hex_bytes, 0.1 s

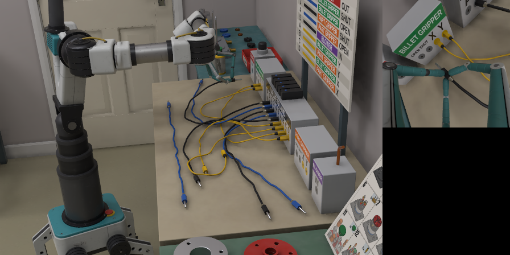R 126 827 2031, 65 75 -11, -73 59 -35, 12, tips 0 -11 166, 12 6 166, -12 6 166. Base. Camera 877, -3 45 89, 100 6 0

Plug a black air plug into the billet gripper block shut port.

81B7D185D8068907D8FFF8007F680D800800800800800800800800800
